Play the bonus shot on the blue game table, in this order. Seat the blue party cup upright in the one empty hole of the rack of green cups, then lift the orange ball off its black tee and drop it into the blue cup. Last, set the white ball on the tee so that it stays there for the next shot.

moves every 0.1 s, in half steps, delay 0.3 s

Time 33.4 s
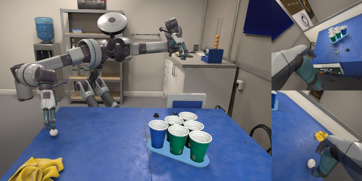C519 R392625468500600500528500404060t521518653i530598654m506598654e302587571 L574558608500600500452500588119t521514652i530370654m506370654e590554731

R502548500500502500500e496498504
R502556500
R500550500
R500534500
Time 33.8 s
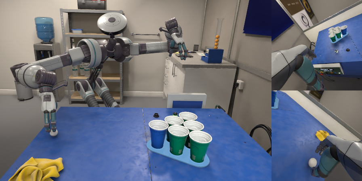C519 R393631468500600500528500404060t521518653i530598654m506598654e302586571 L574558608500600500452500588119t521514652i530370654m506370654e590554731

R500516500
hold
hold
R500502502t500502500i499498500m500498500
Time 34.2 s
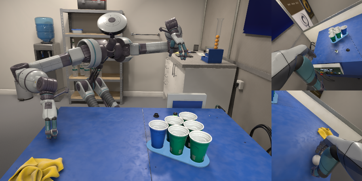C519 R393639468500600500528500404060t521518653i530598654m506598654e302587571 L574558608500600500452500588119t521514652i530370654m506370654e590554731

Rt500506500i499495500m500495500
R500502500t500509500i500491500m500492500
Rt500511500i500490500m500490500
Rt500510500i500489500m500489500
Rt500499500i500501500m500501500
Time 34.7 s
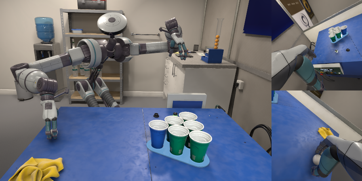C519 R393639468500600500528500404053t522521653i530595654m506595654e301587572 L574558608500600500452500588119t521514652i530370654m506370654e590554731

Rt500502500i500499500m500499500
R500498500t500507499i500496500m500498500
R500490500i500493499
R500480500t500499500i500501500m500500501
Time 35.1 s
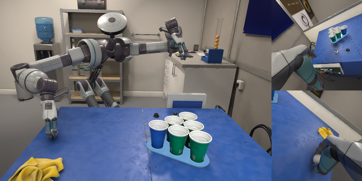C519 R393639468500600500528500404039t521528653i530588654m506588654e301587572 L574558608500600500452500588119t521514652i530370654m506370654e590554731

R500468500t500501500i500501500m500499500
R500460500t500505499i500498500m500498499
R500462500t501509498i500495499m500497498
R500472500t500505499i500497500m500498499
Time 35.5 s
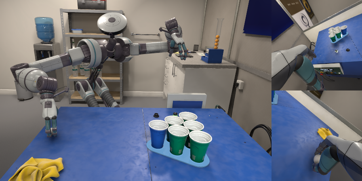C519 R393635468500600500528500404035t521531653i530585654m506586655e302587572 L574558608500600500452500588119t521514652i530370654m506370654e590554731

R500486500t500505499i500497499m500497499
hold
hold
R516494507t500505499
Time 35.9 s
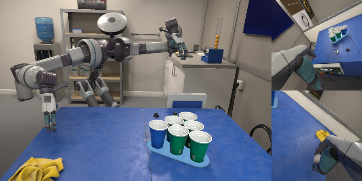C519 R393629468500600500528500404032t522533653i530584654m506586654e302587571 L574558608500600500452500588119t521514652i530370654m506370654e590554731

R534488515500498500500
R561482526t500506499i500497500e509474478
R579480536500496500500
R593482543500494500500
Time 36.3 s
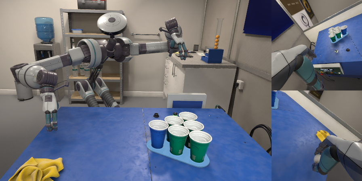C519 R396628469500600500528500404031t522533653i530584654m505585654e303586570 L574558608500600500452500588119t521514652i530370654m506370654e590554731

R599484543500494500500t500507499i500496499
R601488545500494500500m501496499
R601492545502494500500t500508499i499495499
R602492547502494498500
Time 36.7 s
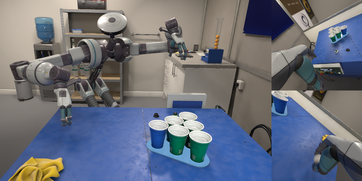C519 R412624476500600500531500405031t522533653i530584654m505585654e306581564 L574558608500600500452500588119t521514652i530370654m506370654e590554731

R601492545500492498500 L500500500
R600494547500492500500
R599492545500492500500
R601492545502492498500
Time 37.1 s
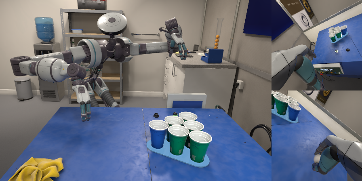C519 R436622487500600500536500407031t522533653i530583654m506585654e317568550 L574558608500600500452500588119t521514652i530370654m506370654e590554731

R602492547502492498500
R602492547500492500500e585444451
R602492547500492498500e587448457
R602494547502492498500e593444461
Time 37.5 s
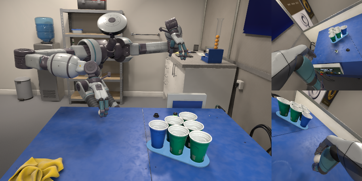C519 R457621497500600500541500409031t522533653i530583654m506585654e333553539 L574558608500600500452500588119t521514652i530370654m506370654e590554731

R601490545500492498500e597450465
R602490547500494500500
R600494547500494500500
R599492545500494498500
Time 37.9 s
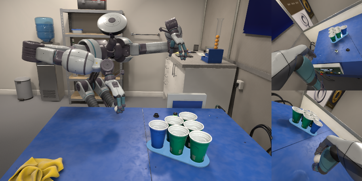C519 R479619506500600500546500411031t522533653i530583654m506585654e353541530 L574558608500600500452500588119t521514652i530370654m506370654e590553731

R600492547500494498500
R600492547500494498500e606472489
R602492547e608478493
R599498545500496500500e608484497
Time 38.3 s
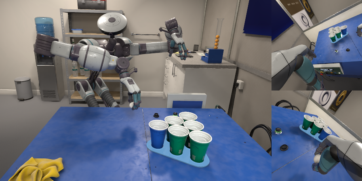C519 R498618514500600500549500413031t522533653i530583654m506585654e370534526 L574558608500600500452500588119t521514652i530370654m506370654e590554731

R597508545
R591524541
R577540538500500498500
R553544524
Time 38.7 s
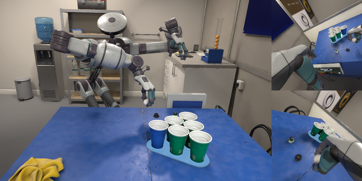C519 R519617524500600500552500415031t522533653i530583654m506585654e394529524 L574558608500600500452500588119t521514652i530370654m506370654e590554731

R528538513
R510522506
hold
R500500500
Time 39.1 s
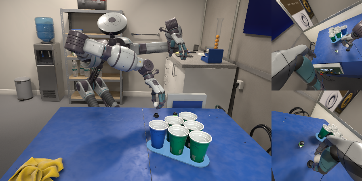C519 R534625530500600500552500415031t522533653i530583654m506585654e414529525 L574558608500600500452500588119t521514652i530370654m506370654e590554731

hold
hold
hold
R498510498
R496520494
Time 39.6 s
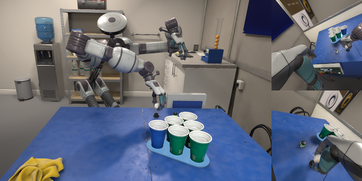C519 R534626531500600500552500415031t522533653i530583654m506585654e416530525 L574558608500600500452500588119t521514652i530370654m506370654e590554731

R496528494
R498528496
R500526500
R500518500e502518496
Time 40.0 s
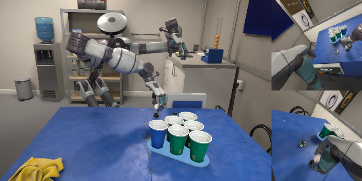C519 R534629530500600500552499415031t522533653i530583654m506585654e416532525 L574558608500600500452500588119t521514652i530370654m506370654e590554731

R500510500e498514496
Re498506498
R500500500
hold
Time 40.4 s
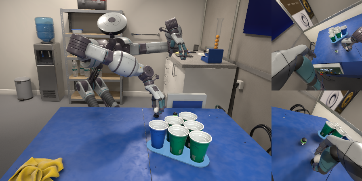C519 R534634530500600500552500415031t522533653i530583654m506585654e417535524 L574558608500600500452500588119t521514652i530370654m506370654e590554731

Rt500506498i500497499m500497499
R500502500t500502500i500499500m500499500
R500504500t500499500i500501500m500501500e498516496
Re498516496
Rt500499500i500501500m500501500
